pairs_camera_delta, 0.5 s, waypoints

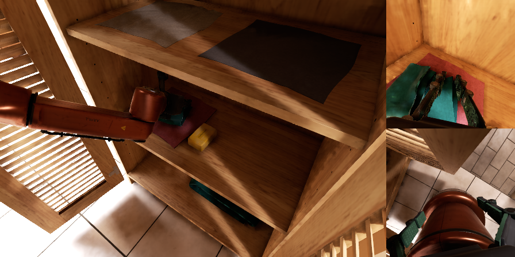R -46 463 293, 2 69 73, 17 71 -68, 138. L -38 -101 800, 30 -13 94, 93 25 -26, 29. Camera 550, -2 -69 -73

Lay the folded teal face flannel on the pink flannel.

R: position x=+0 y=+0 z=+0 | L: position x=+1 y=-7 z=-17 rotation rx=+0.0 ry=+0.0 rz=+0.1
